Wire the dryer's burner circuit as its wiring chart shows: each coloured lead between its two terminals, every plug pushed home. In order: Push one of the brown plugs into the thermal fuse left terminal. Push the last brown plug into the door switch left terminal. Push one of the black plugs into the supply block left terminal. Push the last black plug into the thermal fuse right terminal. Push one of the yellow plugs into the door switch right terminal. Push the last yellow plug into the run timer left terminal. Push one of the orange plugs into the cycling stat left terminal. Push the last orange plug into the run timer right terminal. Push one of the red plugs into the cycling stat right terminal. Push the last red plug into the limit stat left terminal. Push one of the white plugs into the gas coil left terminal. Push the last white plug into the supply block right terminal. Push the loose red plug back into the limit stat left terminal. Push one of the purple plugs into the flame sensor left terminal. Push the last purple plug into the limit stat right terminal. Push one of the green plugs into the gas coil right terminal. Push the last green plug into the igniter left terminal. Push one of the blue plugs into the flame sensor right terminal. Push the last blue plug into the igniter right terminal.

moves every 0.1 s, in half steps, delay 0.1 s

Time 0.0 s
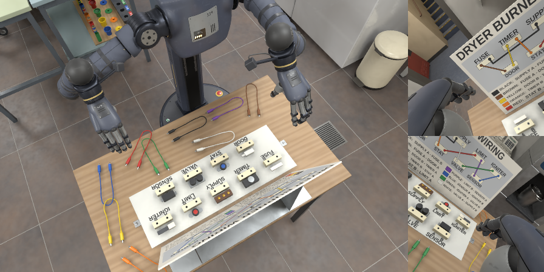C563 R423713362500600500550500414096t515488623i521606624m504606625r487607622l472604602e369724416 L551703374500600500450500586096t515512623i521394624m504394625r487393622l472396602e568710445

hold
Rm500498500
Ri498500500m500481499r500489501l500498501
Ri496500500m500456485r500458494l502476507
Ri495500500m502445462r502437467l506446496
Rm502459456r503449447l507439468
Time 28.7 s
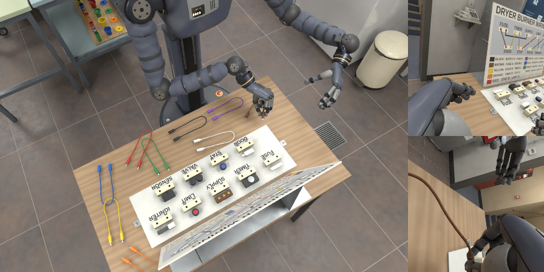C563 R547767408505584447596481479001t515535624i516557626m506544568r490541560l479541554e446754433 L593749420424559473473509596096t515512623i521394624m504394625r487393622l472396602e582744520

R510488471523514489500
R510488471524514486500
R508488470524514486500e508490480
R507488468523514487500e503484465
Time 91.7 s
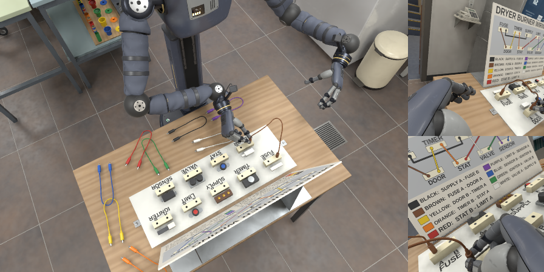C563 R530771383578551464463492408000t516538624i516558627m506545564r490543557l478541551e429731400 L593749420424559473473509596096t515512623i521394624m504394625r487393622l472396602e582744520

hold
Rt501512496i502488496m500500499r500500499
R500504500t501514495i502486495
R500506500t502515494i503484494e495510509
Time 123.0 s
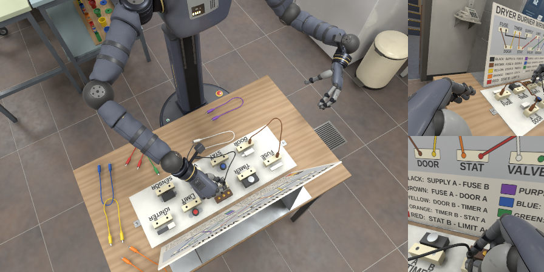C563 R503768337553579530548502412000t515537625i515559627m507544567r490542559l479540554e408698387 L593749419424559473473509596096t515512623i521394624m504394625r487393622l472396602e582743520

hold
hold
hold
hold
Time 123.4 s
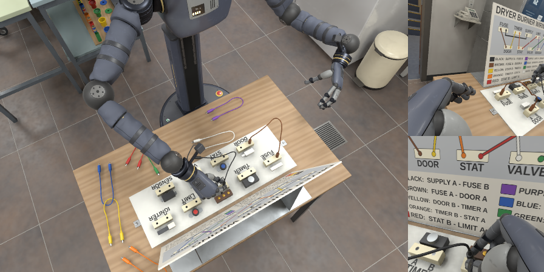C563 R503768337553579530548502412000t515537625i515559627m507543568r490541560l479540555e408698387 L593749419424559473473509596096t515512623i521394624m504394625r487393622l472396602e582743520

hold
hold
hold
hold
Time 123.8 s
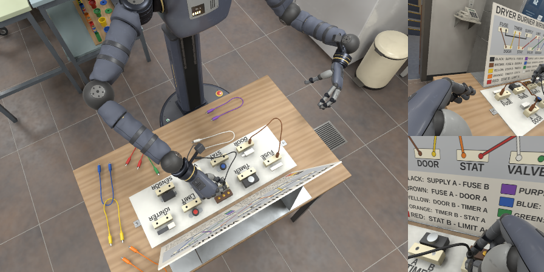C563 R503768337553579530548502412000t515537625i515559627m507543568r490541560l479540555e408698387 L593749420424559473473509596096t515512623i521394624m504394625r487393622l472396602e582743520

hold
hold
hold
hold
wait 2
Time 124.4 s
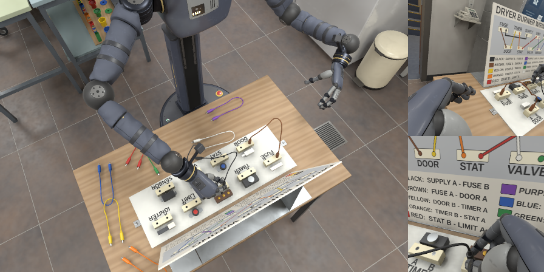C563 R503768337553579530548502412000t515537625i515559627m507543568r490541560l479540555e408698387 L593749420424559473473509596096t515512623i521394624m504394625r487393622l472396602e582743520

hold
hold
hold
hold
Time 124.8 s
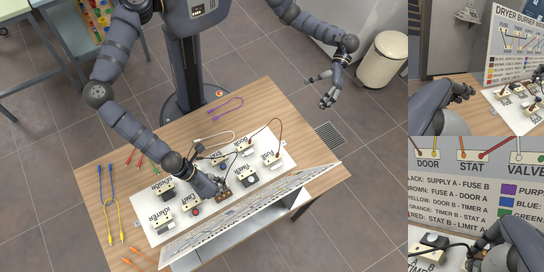C563 R503768337553579530548502412000t515537625i515559627m507543568r490541560l479540555e408698387 L593749420424559473473509596096t515512623i521394624m504394625r487393622l472396602e582743520

hold
hold
hold
hold
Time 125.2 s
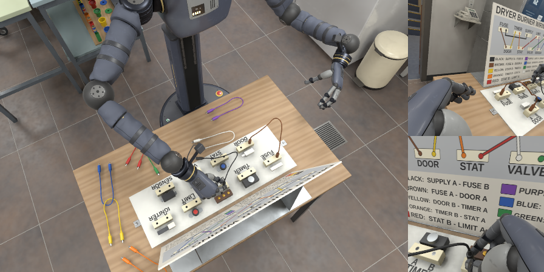C563 R503768337553579530548502412000t515537625i515559627m507543568r490541560l479540555e408698387 L593749420424559473473509596096t515512623i521394624m504394625r487393622l472396602e582743520

hold
hold
hold
hold
R501504502499500494500
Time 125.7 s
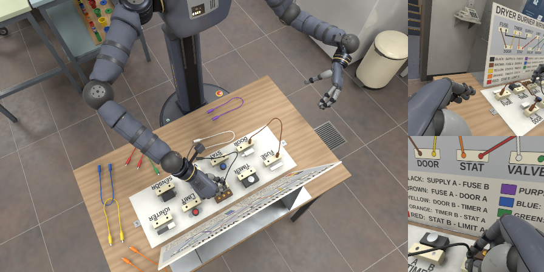C563 R503768337553579530548502412000t515537625i515559627m507543568r490541560l479540555e408698387 L593749420424559473473509596096t515512623i521394624m504394625r487393622l472396602e582743520

R502508504498500492500t500508497
R499510503499500494500t500509497i501491497r500500499
R500506500m500501499l500500499
R501506502
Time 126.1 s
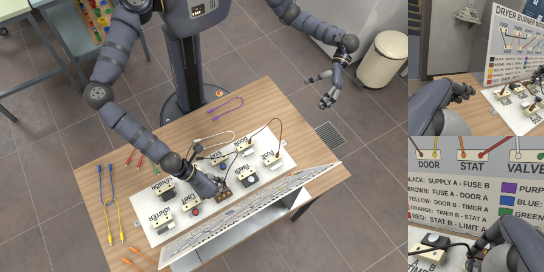C563 R504770337557577530548499412000t515537625i516559627m507543568r490541560l479540555e407702389 L593749419424559473473509596096t515512623i521394624m504394625r487393622l472396602e582743520

hold
hold
R500500500
hold
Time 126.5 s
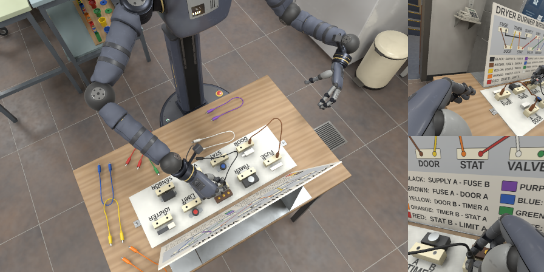C563 R504770338557577530548499412000t515537625i516559627m507544567r490541560l478540554e407702389 L593749420424559473473509596096t515512623i521394624m504394625r487393622l472396602e582743520

hold
hold
hold
hold
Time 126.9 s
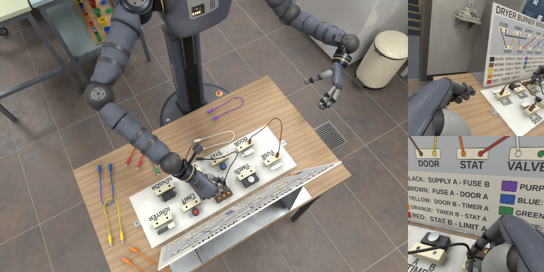C563 R504770337557577530548499412000t515537625i516559627m507544567r490541560l478540554e407702389 L593749420424559473473509596096t515512623i521394624m504394625r487393622l472396602e582743520

hold
hold
hold
R500502500
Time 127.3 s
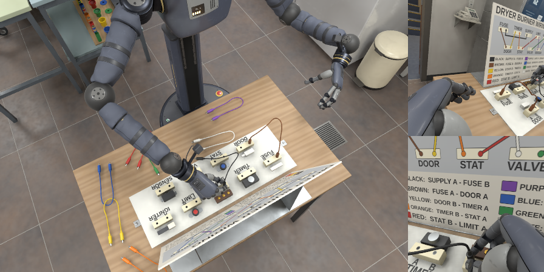C563 R504770337557577530548499412000t515537625i516559627m507544567r490541560l478540554e407702389 L593749420424559473473509596096t515512623i521394624m504394625r487393622l472396602e582743520

R500506500
R500508500
hold
R502504499t501511497i501490497m500500499r500501499
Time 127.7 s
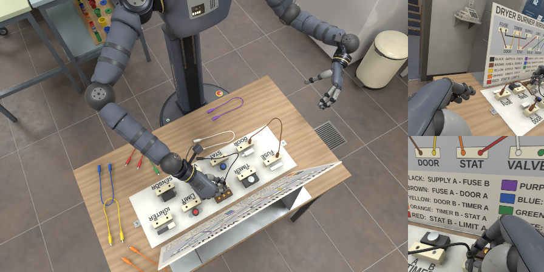C563 R504771337557577530548499412000t515537625i516558627m507544567r490541560l478540554e407703389 L593749420424559473473509596096t515512623i521394624m504394625r487393622l472396602e582743520

R502504499i502489497m500500498l500501499
Rt501513496i502488496m500500497r500501498l500501498
Rt501514495i502486495r500501498
Ri503485495l500501498
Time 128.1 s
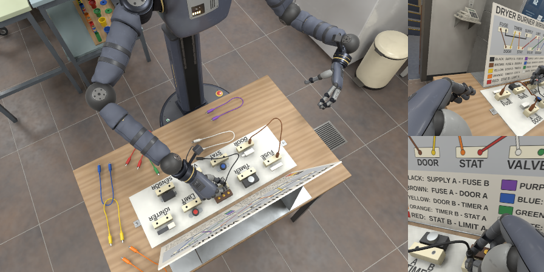C563 R504771337557577530548499412000t516538625i516558626m507545564r490542557l478541552e408703389 L593749420424559473473509596096t515512623i521394624m504394625r487393622l472396602e582743520

Rm500500499r499501498
R500504500i502485495
R498506501
hold
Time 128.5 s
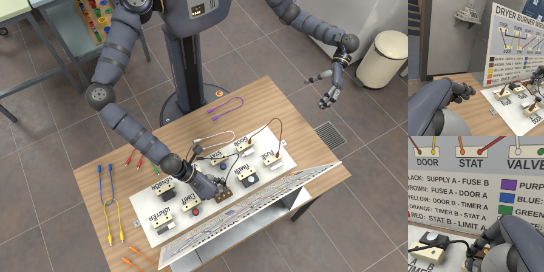C563 R504771337557577530548499412000t516538625i516559627m507545563r489543556l478542551e407703389 L593749420424559473473509596096t515512623i521394624m504394625r487393622l472396602e582743520

hold
hold
Rt500507498i501492498
Rt499500500i500499500
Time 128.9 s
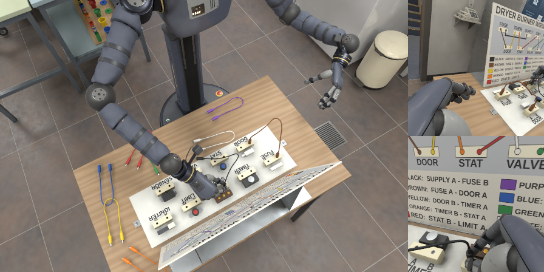C563 R504771337557577530548499412000t516538625i515559627m507545563r489543556l478542551e407703389 L593749420424559473473509596096t515512623i521394624m504394625r487393622l472396602e582743520

Rt500498500i500501500
R501504502t500497500i500502500
Rt500496500i499504500
Rt500494500i499506499m500500502r500499502l500499501
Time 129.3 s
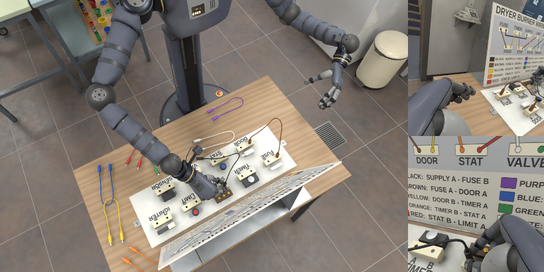C563 R504772337557577530548499412003t516535625i515561627m507545563r489543556l478542551e408704389 L593749419424559473473509596096t515512623i521394624m504394625r487393622l472396602e582743520

Rt499495500i499504499m500499505r500500504l501498505
Ri500501499m500499504r500499504l500499503
Rm499499507r501497504l501498505
Rr501498504l501499504
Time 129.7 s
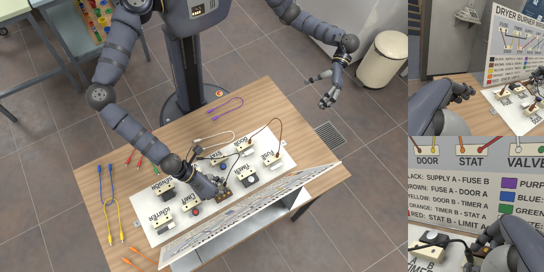C563 R504772337557577530548499412008t515530625i515565626m507543569r490541560l478540555e408704389 L593749420424559473473509596096t515512623i521394624m504394625r487393622l472396602e582743520

Ri500499500m500500505r500498504
Rr500500502
Rm500501502r500500502l500500502
hold
Rr500500502
hold
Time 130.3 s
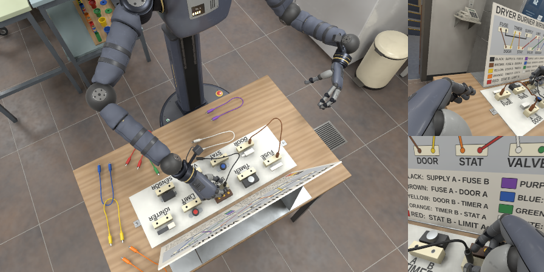C563 R504772337557577530548499412008t515530625i515564626m506544574r490540566l479539560e408704389 L593749420424559473473509596096t515512623i521394624m504394625r487393622l472396602e582743520

R504498500
R507496501
R510494502
R507494501
hold
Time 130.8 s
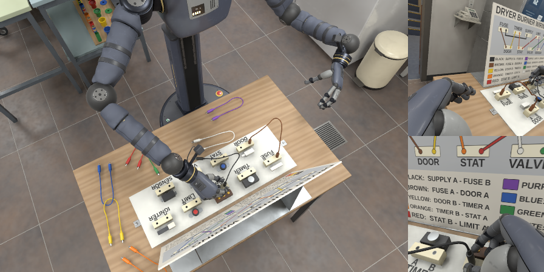C563 R505771337557577530548499412008t515530625i515564626m506544574r490540566l479539560e408703389 L593749419424559473473509596096t515512623i521394624m504394625r487393622l472396602e582743520

hold
hold
Rt500506500i501494500
hold
Rt500506500i501493500
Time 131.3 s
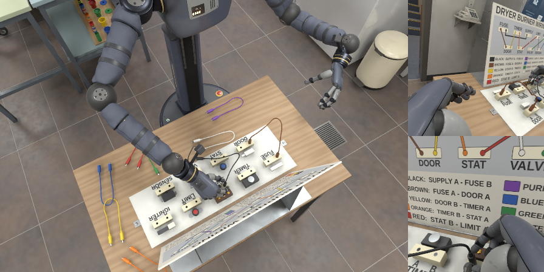C563 R505771337557577530548499412003t515534625i516560626m506544574r490540566l479539560e408703389 L593749420424559473473509596096t515512623i521394624m504394625r487393622l472396602e582743520

Rt500501500i501493500
Rt500504499i500496499
Rt500509497i501492497m500500498r500501498l500500498
Rt501512496i501492496m500500497r500500497l501500497
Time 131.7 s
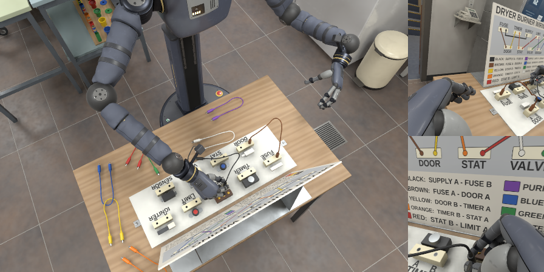C563 R505771337557577530548499412001t515535625i516557626m506544573r490540565l479539559e408703389 L593749420424559473473509596096t515512623i521394624m504394625r487393622l472396602e582743520

Rm500500497r500500497
Rt501511497i502490497m500500497r500500497l501500497
Ri502489497m500500497r500500497
Rm500500497r500500497l500500498
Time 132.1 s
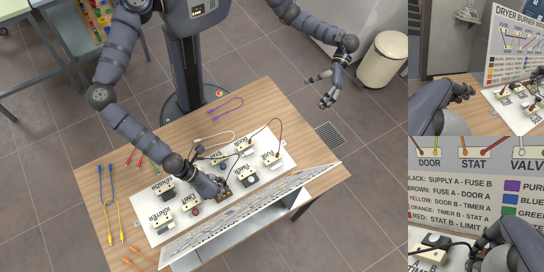C563 R505771337557577530548499412000t515536625i516558626m506544570r490540562l479539556e408703389 L593749420424559473473509596096t515512623i521394624m504394625r487393622l472396602e582743520

Rm500500497r500500497l500500498
hold
Rm500500497r500501497l500501498
hold
Rt501515495i502485494m500500497l500501498
R498500501t502519493i503482492r499501499
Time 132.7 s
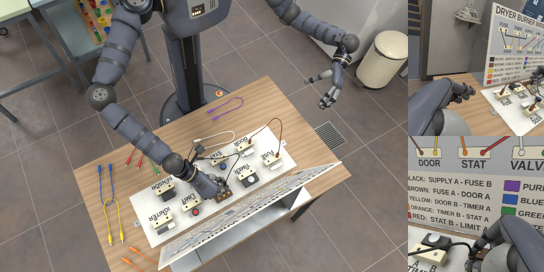C563 R505771337557577530548499412000t515536625i516557626m506544565r491541557l479540552e408703389 L593749420424559473473509596096t515512623i521394624m504394625r487393622l472396602e582743520

R496502502i503481492m500501498l500501499
R496504500i503482493r499501499
R496506502r500501499l500501499
R498510501
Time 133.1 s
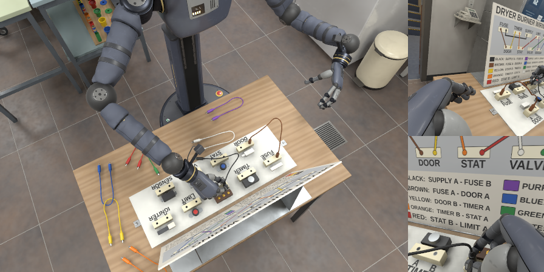C563 R505771337557577530548499412000t516536624i516557626m506545563r490542556l478542551e408703389 L593749420424559473473509596096t515512623i521394624m504394625r487393622l472396602e582743520

R500512500
hold
hold
hold
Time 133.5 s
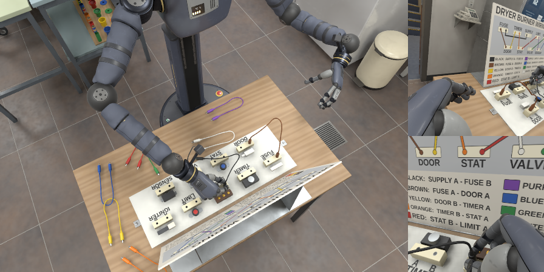C563 R505771337557577530548498412000t516536624i516557626m506545563r490542556l478542551e408704389 L593749420424559473473509596096t515512623i521394624m504394625r487393622l472396602e582743520

R496510502
R496512502
R495514503
R495516503t499518493r500501500
hold
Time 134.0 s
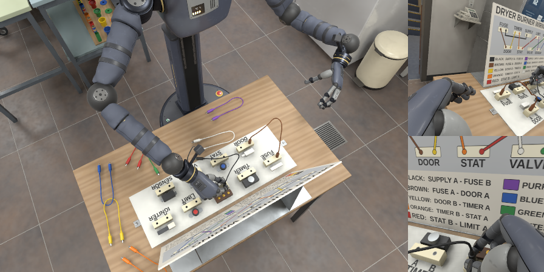C563 R505772337557576529548498412000t517536624i516557626m506545563r490542556l478542551e408704389 L593749420424559473473509596096t515512623i521394624m504394625r487393622l472396602e582743520

R496514502501500502500
hold
hold
R495514503
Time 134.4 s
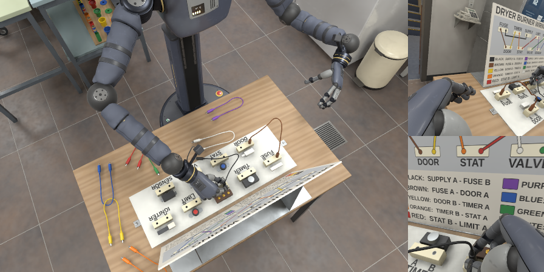C563 R505772337558576529547498412000t516537624i516557626m506545563r490543556l478542551e408704389 L593749420424559473473509596096t515512623i521394624m504394625r487393622l472396602e582743520

R495516503
hold
hold
hold
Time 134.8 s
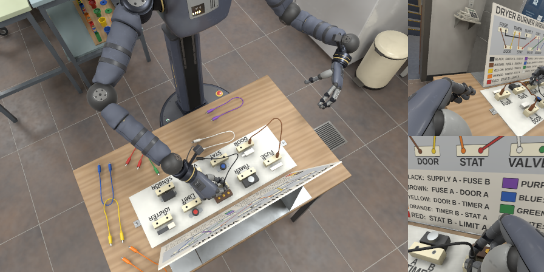C563 R504772337557576529547498412000t516537624i516557626m506545563r490543556l478542551e408705390 L593749420424559473473509596096t515512623i521394624m504394625r487393622l472396602e582743520

R496512502
Rt499517494i504480492
R496514502
R499514503
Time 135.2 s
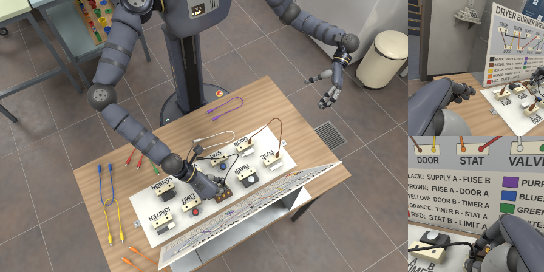C563 R504773338557577529547498412000t516537624i520557626m506545563r490543556l478542551e408705390 L593749420424559473473509596096t515512623i521394624m504394625r487393622l472396602e582743520

hold
hold
hold
R497502499t502517494
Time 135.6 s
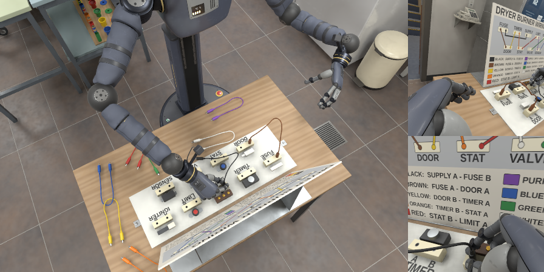C563 R504774338557577530547499412000t515537624i524555626m506545563r490543556l478542551e408705390 L593749420424559473473509596096t515512623i521394624m504394625r487393622l472396602e582743520

R497496499
R500488500
R500484500t504517494i496482491
R498486501
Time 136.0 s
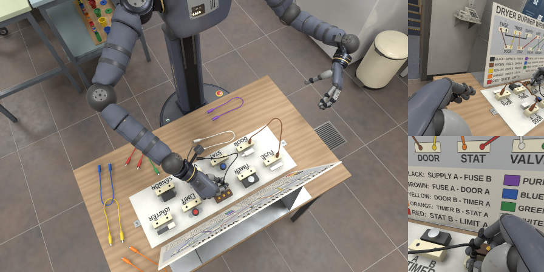C563 R505772339557577530548499412000t515541623i523548623m506545563r490543556l478542551e408703389 L594749420424559473473509596096t515512623i521394624m504394625r487393622l472396602e582743520

Rt506516494i496488494
R496496495t502513495i496492497
Ri498491496
Rt504514495
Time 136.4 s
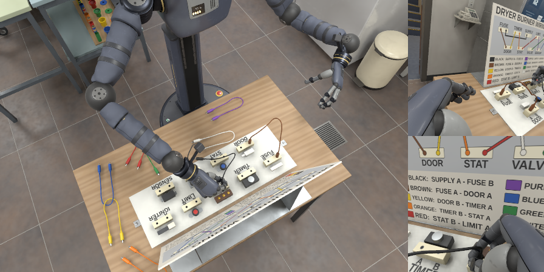C563 R505771339557577530548499412000t512541623i518549624m506545563r490543556l478542551e407703389 L594749420424559473473509596096t515512623i521394624m504394625r487393622l472396602e582743520

Ri502489495
Ri501489495
hold
Rt504514495
